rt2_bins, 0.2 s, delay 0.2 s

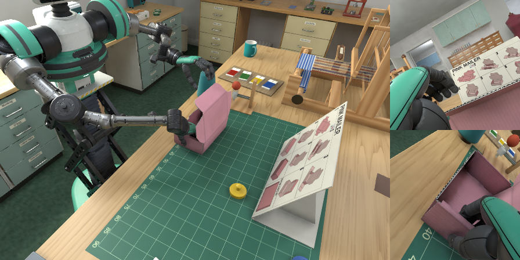R 541 41 910, -1 0 -100, -11 99 0, 3, tips 16 50 122, 21 68 125, 4 67 125, -12 65 121, -28 88 110. L 519 197 1115, 70 -13 -70, -71 -11 -70, 62, tips 15 -8 125, 21 -85 125, 4 -85 125, -12 -86 122, -28 -88 110. Base. Camera 963 -591 1615, -39 66 -64, 85 53 3

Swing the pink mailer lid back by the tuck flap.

0 128 128 128 128 128 128 255 128 128 128 128 128 128 128 128 128 128 128 128 128 128 128 130 143 129 108 142 120 90 128 128 128 128 128 128 128 128 128 128 128 128 128 128 128 128 128 128
